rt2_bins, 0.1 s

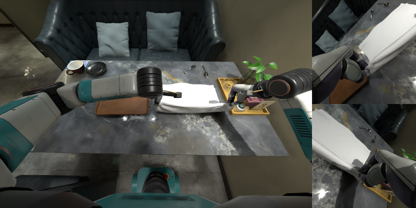R 393 -360 136, -18 -1 -98, 98 0 -18, 0, tips 16 40 121, 24 52 120, 5 51 123, -8 28 64, -17 31 56. L 386 -1 138, -18 1 -98, -98 8 18, 0, tips 17 -41 121, 23 -57 121, 7 -54 122, -8 -28 64, -17 -31 57. Camera 115 1 563, 53 1 -85, 2 -100 0

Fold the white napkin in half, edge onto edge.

0 130 127 127 128 127 128 255 128 128 128 128 128 128 128 128 128 128 128 128 128 128 128 130 127 127 128 127 128 254 128 128 128 128 128 128 128 128 128 128 128 128 128 128 128
